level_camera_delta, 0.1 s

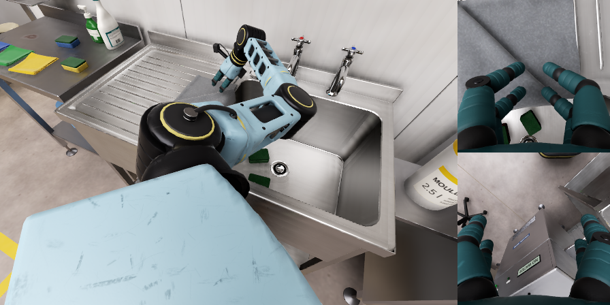R 426 270 -178, 0 100 0, -34 0 94, 112, tips 19 -66 131, 19 66 131, -19 66 131, -19 -66 131. L -32 478 685, -44 86 25, 49 0 87, 21, tips 19 19 131, 19 -18 131, -19 -18 131, -19 19 131. Camera 1438, 0 80 59, 100 0 0

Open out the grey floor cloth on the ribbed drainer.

Rt500500500i500500500m500500500r500500500 L500506498t500500500i500500500m500499500r500500500
